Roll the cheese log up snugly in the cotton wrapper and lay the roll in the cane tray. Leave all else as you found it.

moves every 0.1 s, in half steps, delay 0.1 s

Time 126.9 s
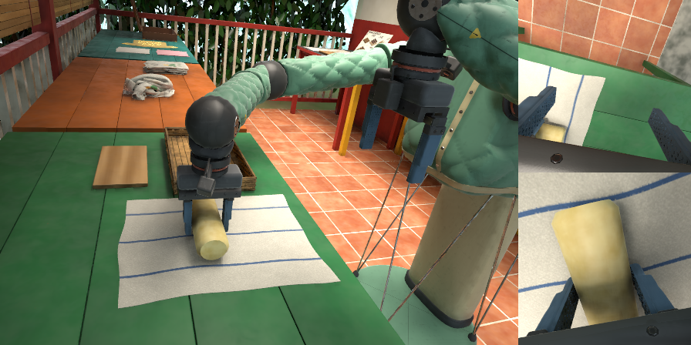C526 R485601391499600500404500472060e512550516 L554549374500600500532500405110e652540311

R500500503
R500502503
R502502504
R503494503
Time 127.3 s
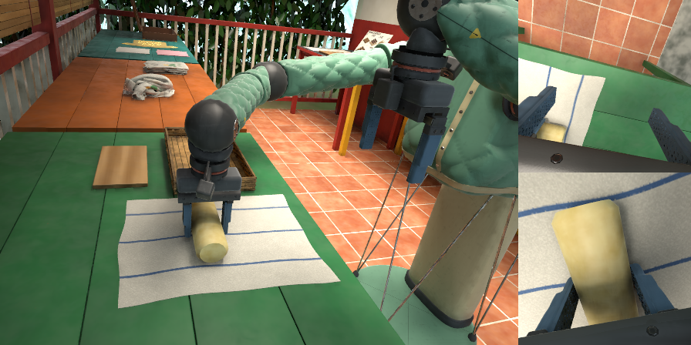C526 R484603391499600500404500472060e513550515 L554549374500600500532500405110e652540311

hold
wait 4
R500494503500500500526
R501496501 L497498500500506500500
L490500499500512500500e494494500
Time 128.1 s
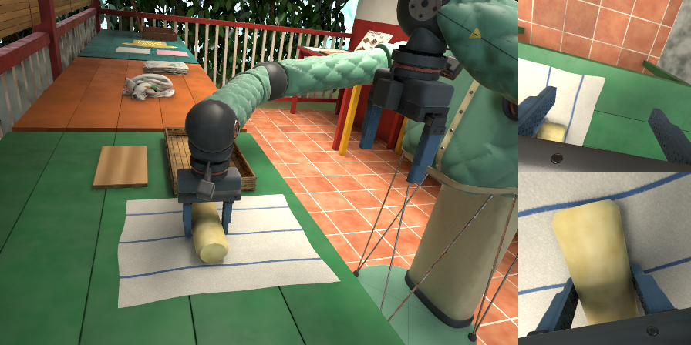C526 R485603391500600500404500472060e513550515 L554549374500600500532500405110e652540311

L481504497500518500500e492482500
R502496504 L476504494500524500500e493476499
R502490504 L473506492500528500500e489482501
R503478503 L468508491499530501500e480492504
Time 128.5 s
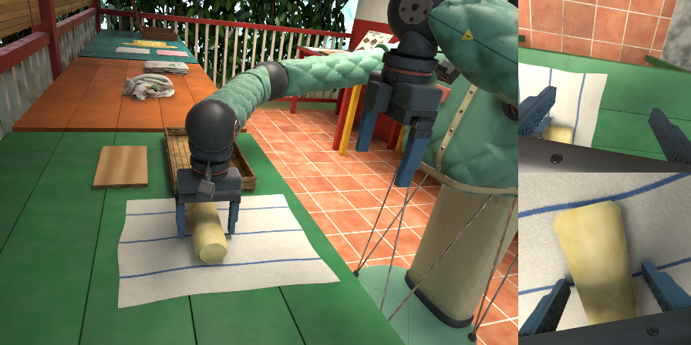C526 R485602391500600500404500472086e513550515 L550551373501600501519501402110e651536311

R503466503 L464510492499532501500e469506507
R503460503 L461510492500532500500
R502458504 L461512492500532500500
R500456503 L460514491499532501500
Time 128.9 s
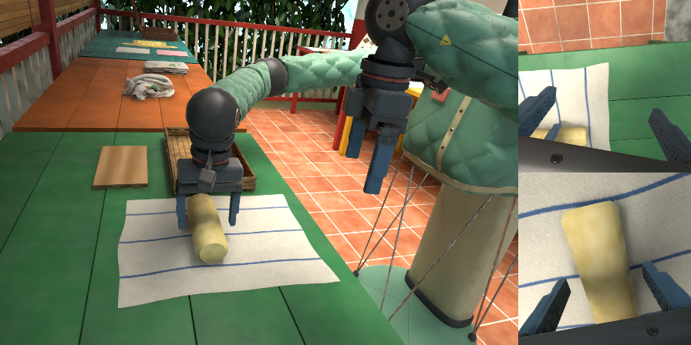C526 R485597391499600500404500472086e512547516 L542553371501600500496501400110e647535312

R500460503 L458514490499532501500
R500464506 L457514488499532501460
R496470510 L457516488500532500460
R487474515 L454516491500532500460
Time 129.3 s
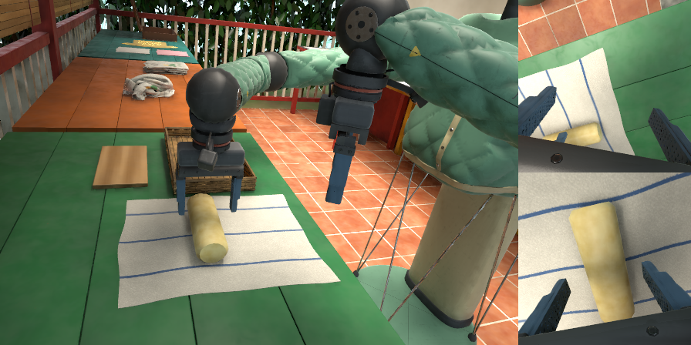C526 R485589392499600500404500472086e511543516 L533557368500600500472500404110e641537313

R477478523 L452516494499532501460
R471478530 L447520493499532501470
R466480532 L447522493500532500500
R463484529500500500497 L449522495500532500500
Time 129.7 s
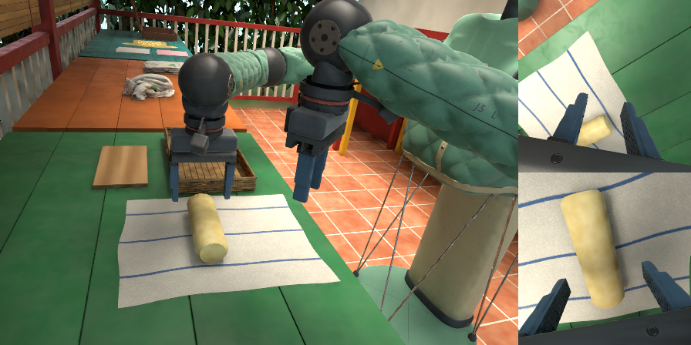C526 R481585395500600500404500472086e510541519 L524561366501600500452500412040e633540316

R465488525 L446524495499532501500e454510518
R467494522 L443524498499532501500e453510520
R463498521500500500497 L442522499499532501500e448508523
R458498517 L438524501499532501500
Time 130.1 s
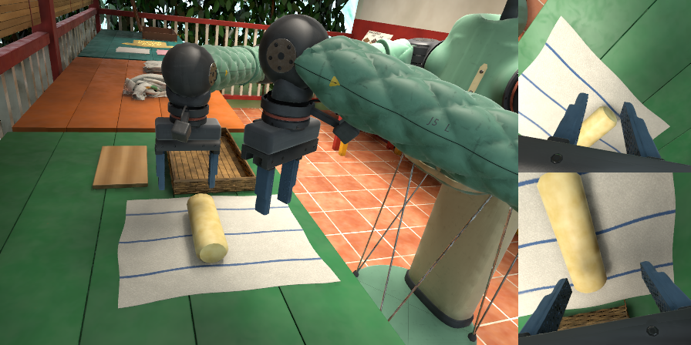C526 R472583401500600500404500472083e509539522 L510568364501600500431501428040e625541319

R457500515500500500497 L440524498499532501500
R458504514 L439526496501530501500
R458506511499500501497 L435526495501526501500
R458506508 L430526497499522501500
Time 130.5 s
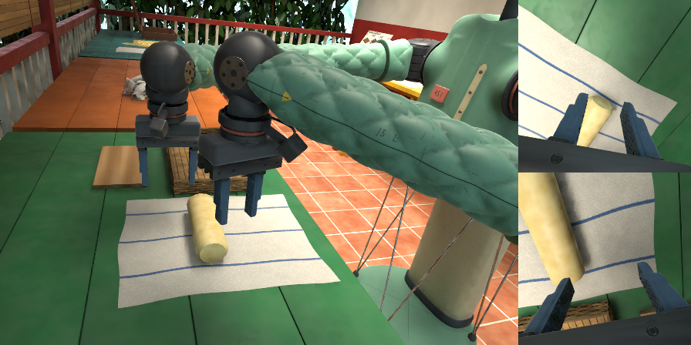C526 R463584404500600501404500472076e509538522 L497574363501600500416501446040e615543324

R462506506500500500497 L426526496499520501500
R468508506 L422524495499518501500
R473510503499500501497 L420526496499518501500
R477514501 L423528499499516501500e424504555
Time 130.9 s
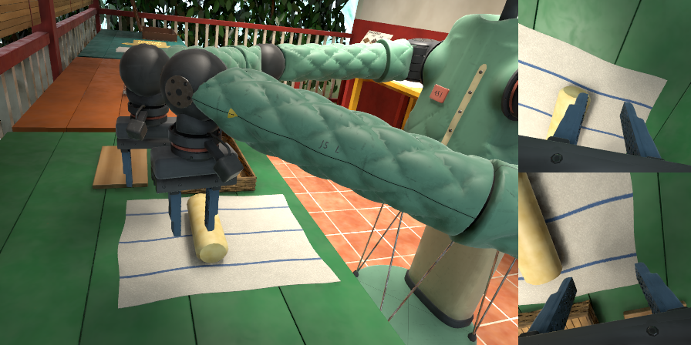C526 R455586405500600500404500472070e510538519 L483580362501600501409501459040e602544332

R483522498500500500497 L433532497499514501500e435506552
R486530498 L443536492499512501500e442512550
R490532499499500501497 L458544493499506501500e453520544
R493532502 L470550497
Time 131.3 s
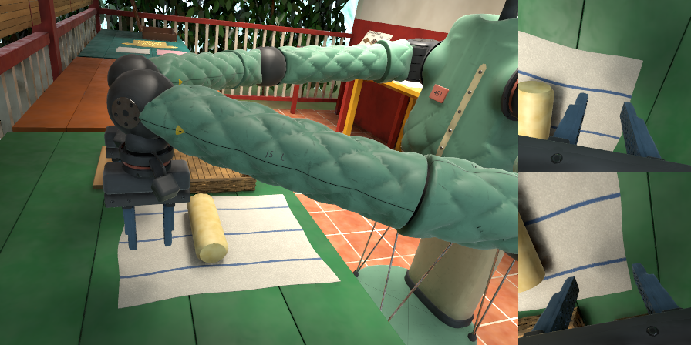C526 R449592404501600500404501472064e511540516 L466588360501600500404501471040e591545341

R496526504501500501497 L482544500
R500518503 L489534501
R501508501500500500497 L496516502
hold
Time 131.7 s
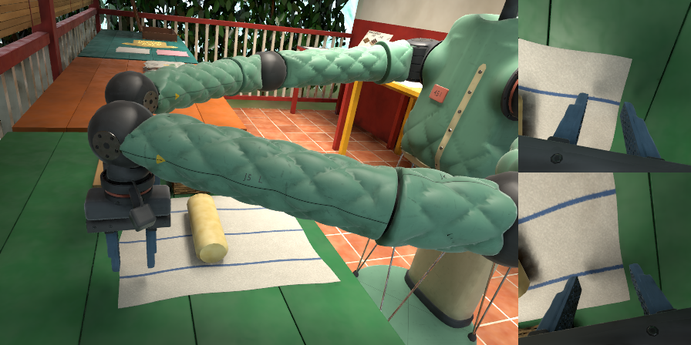C526 R448598404500600501404500472058e512543515 L460598359501600500404501471040e587549345

R503496503499500501497
hold
R503496503500500500497
hold
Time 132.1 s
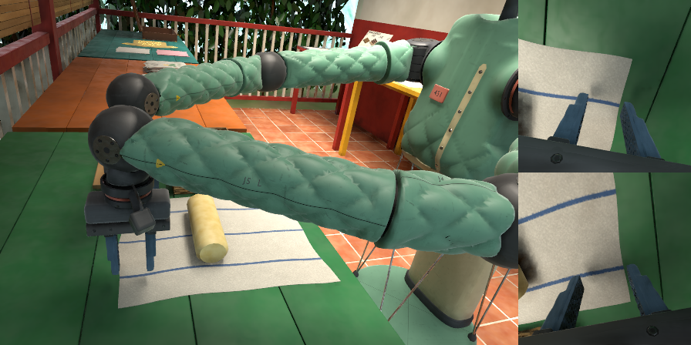C526 R448598404499600500404499472052e512543515 L460599359501600500404500471040e587549345

R501496501500500500497
L503494503
R502496504500500500497 L503492505
hold
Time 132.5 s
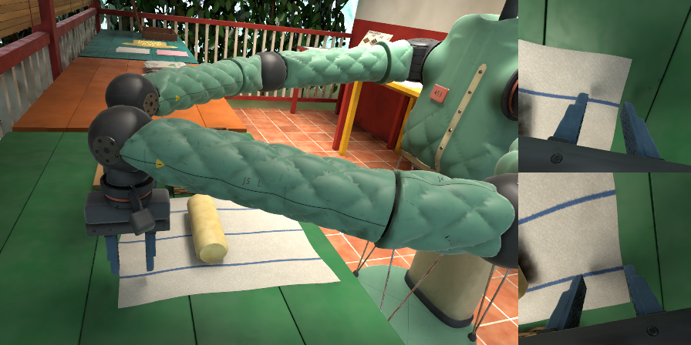C526 R448598404499600500404500472046e512543515 L460599359501600500404500471040e587549345

R503496503499500499497
L501496501
hold
R502498504 L503498503
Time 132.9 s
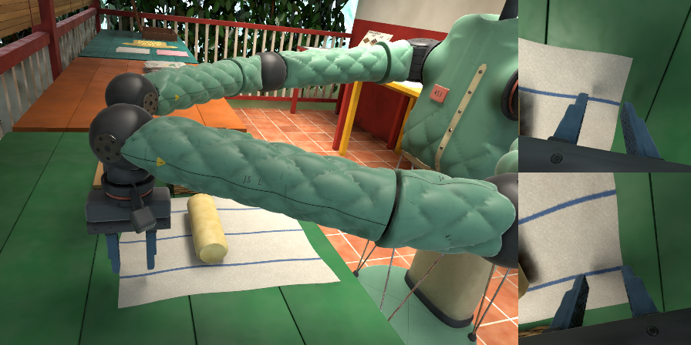C526 R448598404500600500404500472040e512543515 L460599359501600500404500471040e587549345

R502502504 L503502503
R503506505 L504504501
R504508504 L504506501
R504508504 L504506501
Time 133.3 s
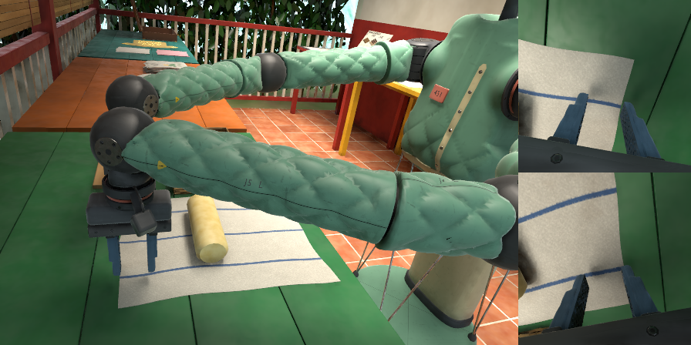C526 R448600405500600500404500472040e512544515 L461600359501600500404501471040e587549344

R503506503 L504506501
R502506504 L504506501
R502506504 L503506503
R502506504 L503506503
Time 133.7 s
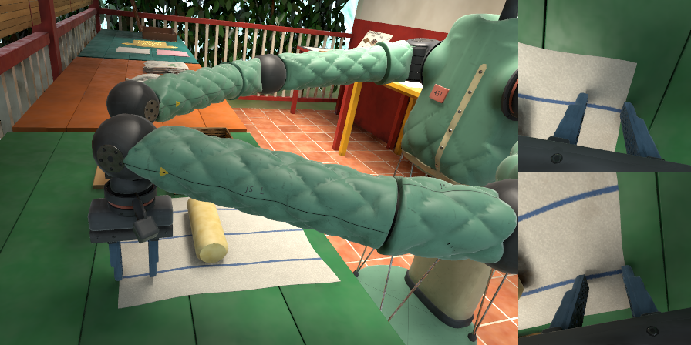C526 R448602405500600500404500472040e512545516 L461602359501600500404500471040e588551344

R503506503 L503508503
R503506503 L503508503
R501508501 L502508504
R501508501 L502506504
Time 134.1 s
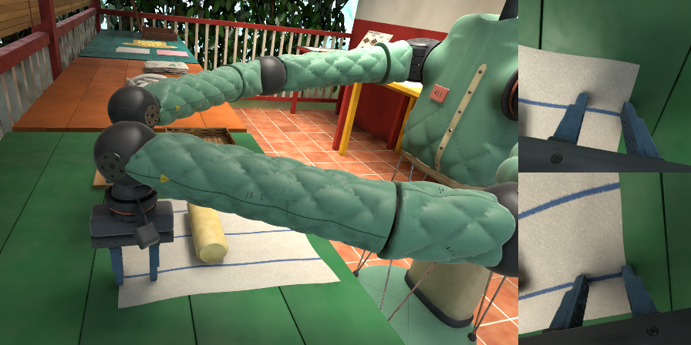C526 R448604405500600500404500472040e512546516 L462604359501600500404500471040e588552344

R503496503 L503496503
hold
hold
hold
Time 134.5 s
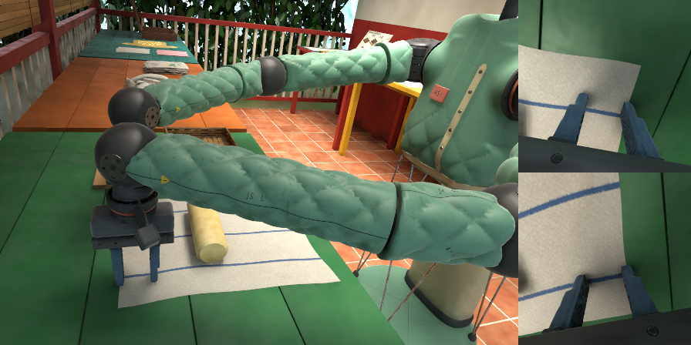C526 R448605405500600500404500472040e512546516 L462605359500600500404500471040e588552344

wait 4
R501498501 L500498503
hold
R503500503500500500494 L500498503500500500494
R504500504 L503498503
R507500504500500500494 L507498504
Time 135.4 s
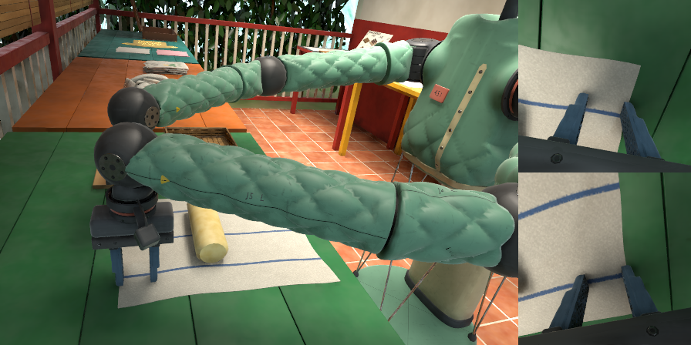C526 R448605405500600500404500472035e512546516 L461605359500600500404500471040e588552344

R510498504 L510498504500500500494
R512498505500500500494 L510498504
R510500506 L510498504500500500494
R509500505500500500494 L509498505
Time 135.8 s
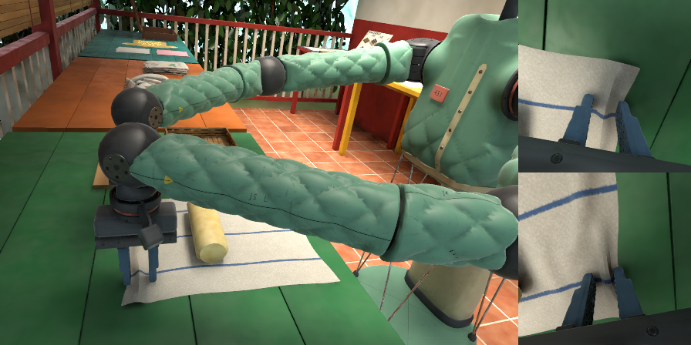C526 R450605405500600500404500472023e511547517 L463605360500600500404500471028e589552343

R509498505 L509498505500500500494
R509498505500500500494 L510498506
R507500507 L512498505500500500494
R509500505500500500497 L509498505
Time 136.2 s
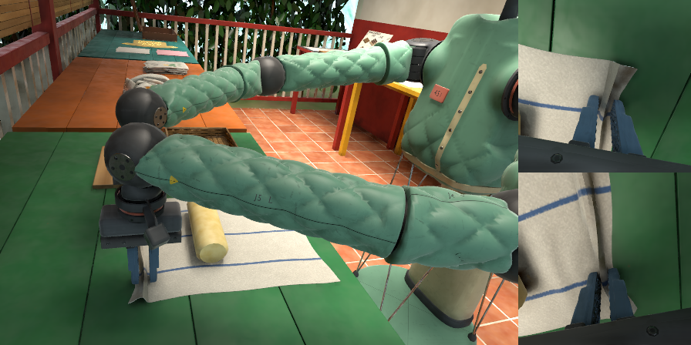C526 R451605405499600500404499472011e511547518 L464605360500600500404500471016e591553342

R509498505 L506498502500500500497
R504498504500500500497 L503498503
L503498503500500500497
hold
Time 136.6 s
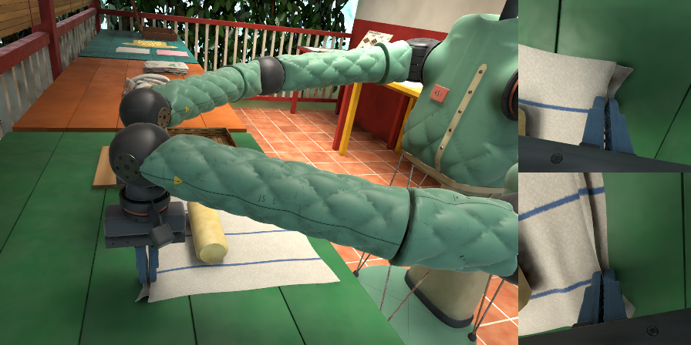C526 R452605406499600500404499472002e511547520 L466605360500600500404500471004e592553341

hold
R503496503500502500497 L501496501
R503486503 L503484503
R506472502 L504470504500502500504
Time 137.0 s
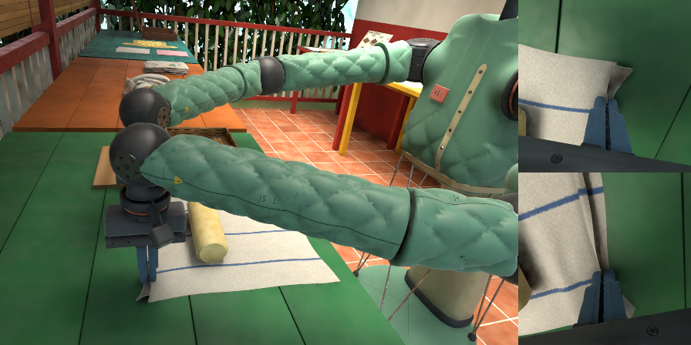C526 R452605406499600500404499472002e511547520 L466605361500600500404500471002e592553341

R510458504496500504504 L509456505499502504500
R516452506496500510500 L513452506496500510500
R520448510495500514500 L522448509494500516500
R526450510494500519500 L526450510494500519500
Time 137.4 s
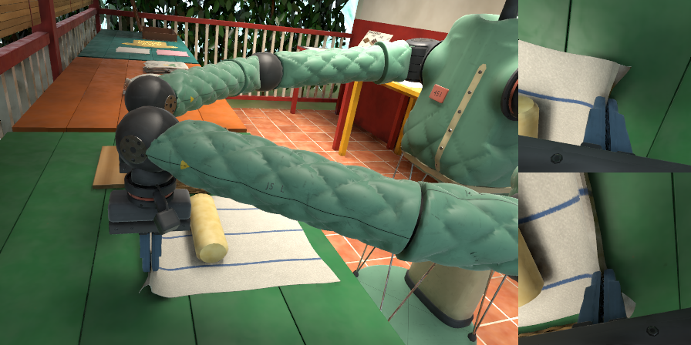C526 R454598406496600499404496473002e509544523 L467598361497600499404496472002e594551339

R528456511493500520500 L530456508494500522500
R530460511493500523500 L533462511494500522500
R533466511493500523500 L535466512493500523500
R538470512492500525500 L536468513493500526500e547500472
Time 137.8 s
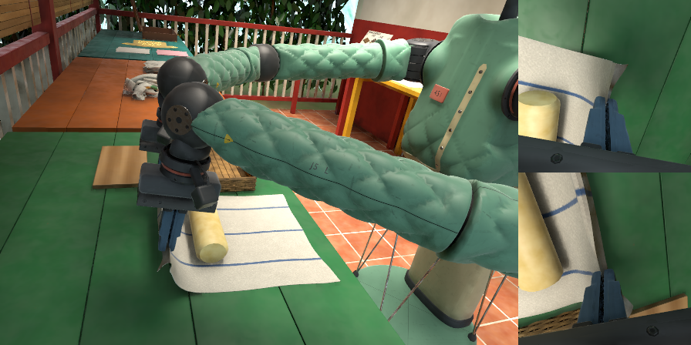C526 R460588408480598494406479474002e506540533 L473589363481598494406480473002e605550331

R538476515492500525500 L538476515493500526500
R538482515493500526500 L538480515493500526500
R538488515493500526500 L538488515493500526500
R538494515493500526500 L538494512493500526500
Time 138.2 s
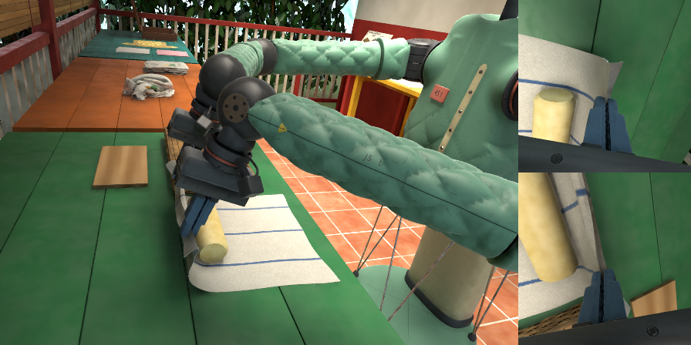C526 R467584410465593489410463475002e505537542 L480584365465593489411464474002e617550324

R536498513493500523500 L535498512493500526500
R533502514492500525500 L535502512492500525500
R530504511493500523500 L532506512493500523500
R532508509494500524500 L530508511493500523500
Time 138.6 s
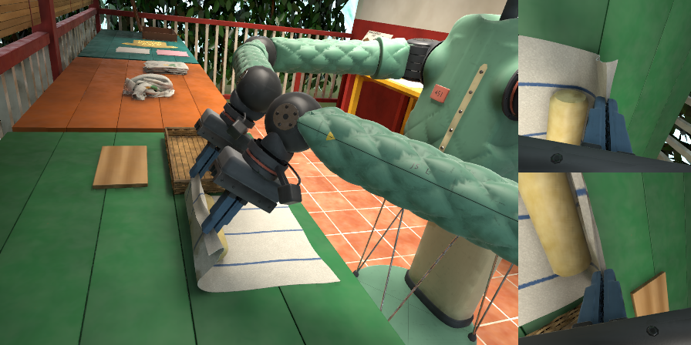C526 R475583413446583484420443478002e504537549 L489584367446583484421444477002e630552319

R532506509494500522500 L528506511494502522500
R530506511494500522500 L528506511494502522500
R526506513496500520500 L526506513494500519500
R525508511494500519500 L526506510494500519500
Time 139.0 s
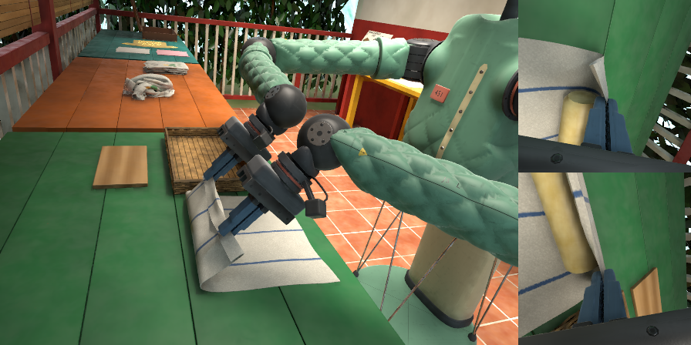C526 R481585414434573481430432480002e504538551 L494586369435573481430432480002e640555316

R523508507494500516500 L525506508495500517500
R523510507495500514500 L523506507497500516500
R520510507497500516500 L520508507495500514500
R517508507497500513500 L517508505495500514500
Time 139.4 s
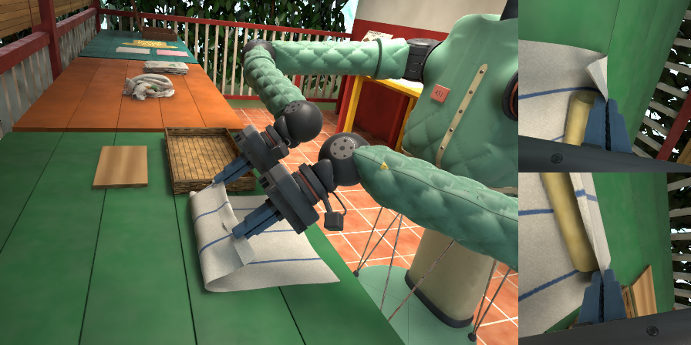C526 R487588416424562478441421483002e504540552 L500588371425562478440422482002e647558315

R513508503496500510500 L513508503496500510500
R509506502498500509500 L506506502498500509500
hold
R502500504499500501500 L503498503
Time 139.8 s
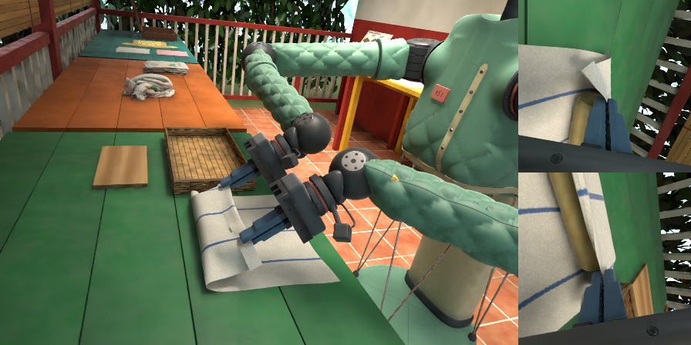C526 R490590416420555476447416485002e505542551 L502590371420555477447417484002e652561314

hold
hold
hold
R501496501
hold
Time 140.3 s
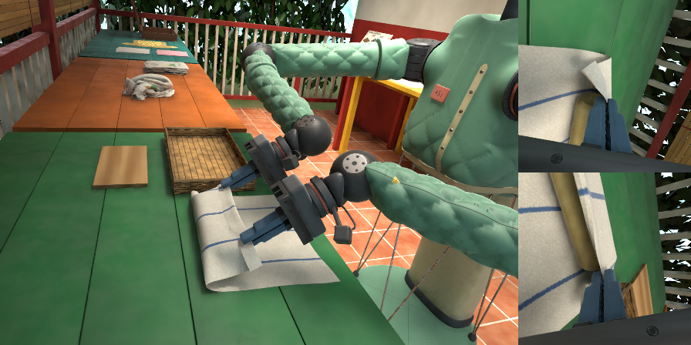C526 R490591417419554476448416485002e505542551 L502591371420555477448416484002e652561314

hold
R506498505 L506498505
R512500508 L513500506
R516504506 L517502507
R519506506 L517504507
